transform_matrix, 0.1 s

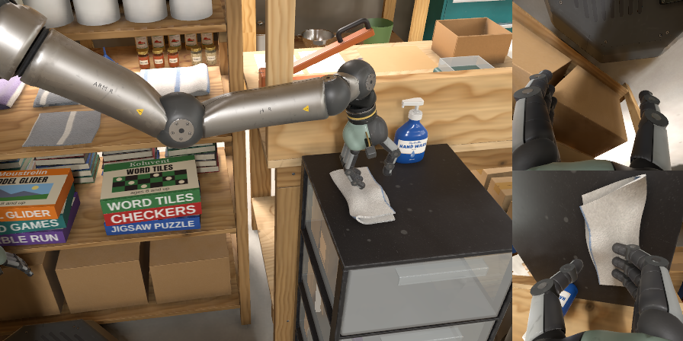R 612 -667 939, 17 -20 -97, -62 74 -26, 44, tips 0 -32 145, 23 30 147, 0 30 147, -23 30 146. L 98 248 437, 9 0 -100, -97 21 -9, 126, tips 0 75 145, 23 -74 147, 0 -74 147, -23 -74 147. Camera -237 -1004 1571, 64 50 -58, 61 -79 -1
right matrix: -0.768 -0.619 0.167 0.612 -0.641 0.741 -0.201 -0.667 0.000 -0.261 -0.965 0.939; gripper: 0.044; thumb: 0.000 -0.032 0.145; index: 0.023 0.030 0.147; middle: 0.000 0.030 0.147; ring: -0.023 0.030 0.146
left matrix: -0.213 -0.972 0.094 0.098 -0.977 0.215 0.004 0.248 -0.024 -0.091 -0.996 0.437; gripper: 0.126; thumb: 0.000 0.075 0.145; index: 0.023 -0.074 0.147; middle: 0.000 -0.074 0.147; ring: -0.023 -0.074 0.147

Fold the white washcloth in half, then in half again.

right matrix: -0.727 -0.650 0.221 0.618 -0.686 0.690 -0.229 -0.675 -0.004 -0.318 -0.948 0.943
left matrix: -0.213 -0.973 0.094 0.098 -0.977 0.214 0.004 0.248 -0.024 -0.091 -0.996 0.437
